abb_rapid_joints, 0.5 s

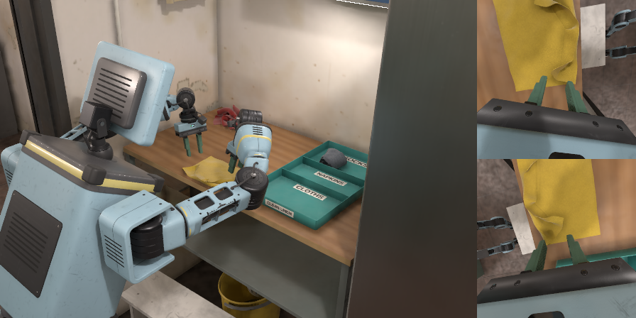R joints 120 15 -72 63 -87 94 -41, 627 -58 87, 0 29 -96, 100 -1 0, 40. L joints 121 25 -76 65 -84 98 -68, 625 152 77, -4 -21 -98, -94 34 -3, 37. Torso joints 366. Base. Camera -555 -1113 969, 66 58 -47, 66 -75 0
T_ROB_R: MoveAbsJ [119.9,15.2,-71.7,62.6,-87.1,93.7,-41.5], vmax, fine, tool0;
T_ROB_R: g_MoveTo 40.3;
T_ROB_L: MoveAbsJ [121.1,24.8,-75.8,65.4,-84.4,97.6,-67.7], vmax, fine, tool0;
T_ROB_L: g_MoveTo 37.5;
Set_torso [366.1];
Set_base [0.0,0.0,0.0];

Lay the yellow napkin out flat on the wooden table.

T_ROB_L: MoveAbsJ [121.5,21.8,-78.2,64.3,-87.4,99.6,-86.7], vmax, fine, tool0;
T_ROB_L: g_MoveTo 40.4;
Set_base [0.0,-0.1,0.0];
